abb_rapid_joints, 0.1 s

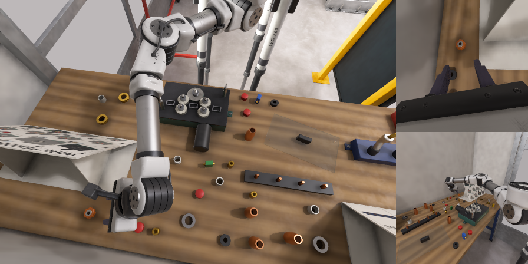R joints 42 102 -107 62 -113 85 99, 912 -288 79, 16 -64 -75, -97 -23 -1, 48. Torso joints 588. Base. Camera 911 -53 609, -44 -7 -90, -16 99 0
MoveAbsJ [42.3,101.8,-106.9,61.9,-112.8,85.0,98.7], vmax, fine, tool0;
g_MoveTo 48.4;
Set_torso [588.0];
Set_base [0.0,0.0,0.0];

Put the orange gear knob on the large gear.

MoveAbsJ [42.1,100.2,-107.5,55.8,-113.6,81.4,94.1], vmax, fine, tool0;
Set_base [0.1,0.1,0.0];
